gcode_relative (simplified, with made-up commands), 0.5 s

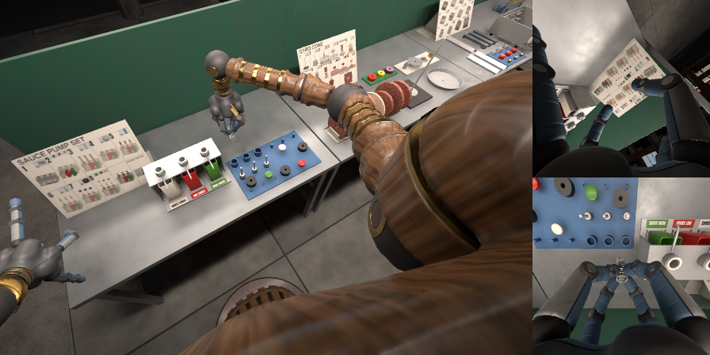R 761 -224 1055, 0 0 -100, 68 73 0, 16, tips 0 -16 179, 18 0 179, 0 20 180, -18 0 179. L 570 440 1082, 75 2 -66, -3 100 0, 57, tips 0 39 179, 146 0 158, 0 -38 179, -145 0 158. Base. Camera 96 -31 1772, 45 -25 -86, -48 -88 0

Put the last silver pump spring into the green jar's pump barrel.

T1 G91 G1 X0.5 Y109.6 Z29.4 A0.0 B0.0 C0.0 S1.7
T2 G91 G1 X0.0 Y0.3 Z-0.1 A0.0 B0.0 C0.0 S57.7
